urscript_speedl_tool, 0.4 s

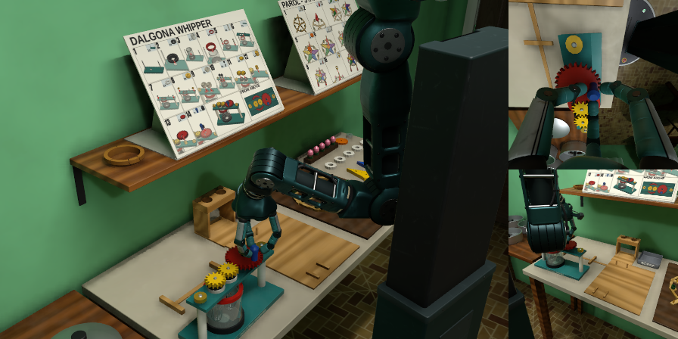R 1 714 1012, 0 100 -2, 39 -2 -92, 25, tips 0 -20 152, 18 10 152, -19 11 152. Base. Camera 1698, 0 45 89, 100 0 0

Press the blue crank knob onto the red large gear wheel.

speedl(in_tool([0.000, 0.001, -0.007, 0.00, 0.00, 0.00]), a=5)
rq_move(203)
set_thumb([0.000, -0.002, 0.000])
set_index([0.000, 0.000, 0.000])
set_middle([0.000, 0.000, 0.000])
set_base([0.000, 0.000, 0.000])
